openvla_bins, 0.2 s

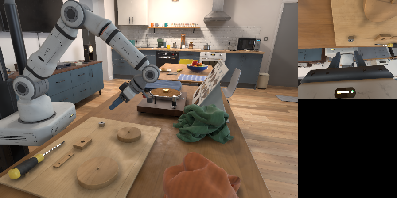R -159 27 810, -75 60 27, -9 33 -94, 44. Base. Camera 401, 2 -94 -33

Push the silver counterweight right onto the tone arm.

110 144 127 129 120 141 103 128 128 128
